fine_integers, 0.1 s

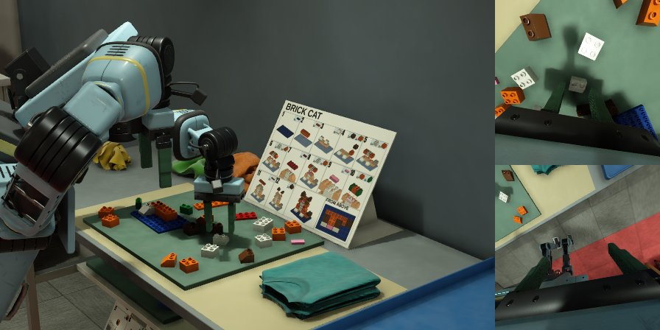R 316 -294 1139, 0 0 -100, 0 -100 0, 110. L 566 58 854, 0 0 -100, -81 59 0, 44. Base. Camera -59 -1663 1613, 36 88 -31, 92 -38 -1
31637,-29389,113924,-31414,-6,-20,11000,56566,5841,85394,-14174,28017,1,4363,0,0,0

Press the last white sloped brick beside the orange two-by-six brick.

31664,-29376,113915,-31416,-5,-20,11000,56693,5905,83894,-13929,28139,1,4363,-1,6,0
